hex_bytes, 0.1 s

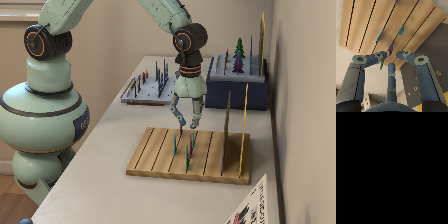R 51 581 1162, 0 100 0, 98 0 -18, 24, tips 0 -20 146, 17 10 147, -17 10 146. Base. Camera 712, -1 43 90, 100 3 0

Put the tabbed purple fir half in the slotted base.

7E980F84F800800800D51800800800800800800800800800800800800
